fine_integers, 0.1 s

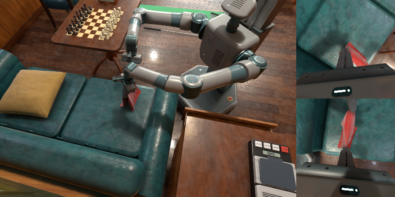R 632 -246 637, 25 23 -94, 70 -71 1, 2. L 759 -124 636, 29 -9 -95, -6 -100 7, 2. Camera 885 471 1604, -22 -44 -87, -85 52 -5
63172,-24568,63698,-27519,-11356,-4879,195,75942,-12421,63629,30259,-770,4500,167

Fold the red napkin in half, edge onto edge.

59965,-21309,67926,-27442,-11362,-4874,0,72755,-9129,67784,30853,-799,2735,167
